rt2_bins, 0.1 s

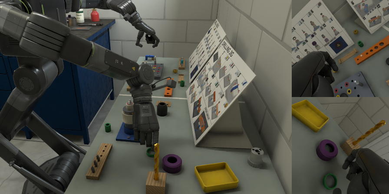R 520 -361 839, -1 0 -100, 31 -95 0, 28, tips 16 17 106, 16 77 108, 6 44 74, -10 40 66, -21 39 60. L 432 273 971, 0 -1 -100, -100 0 0, 33, tips 15 -14 108, 16 -80 109, 6 -44 74, -10 -41 66, -22 -40 60. Base. Camera 589 -980 1334, -12 88 -46, 99 13 -1

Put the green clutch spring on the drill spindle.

0 129 128 118 128 128 128 181 128 128 128 128 128 128 128 128 128 128 128 128 128 128 128 128 128 128 128 128 128 168 128 128 128 128 128 128 128 128 128 128 128 128 128 128 128 128 128 128
